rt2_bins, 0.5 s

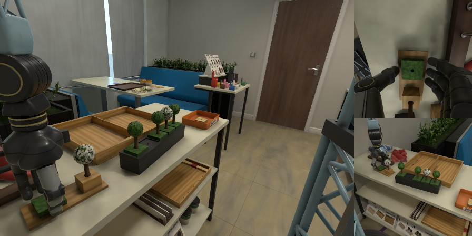R 537 -54 36, 1 0 -100, 89 -46 1, 67, tips 0 -47 175, 30 44 178, 0 44 178, -30 44 178. Camera 175 214 364, 19 -92 -34, -97 -22 4

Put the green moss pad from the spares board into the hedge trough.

0 127 128 128 128 128 128 164 128 133 128 128 123 128 128 122 128 128 122 128
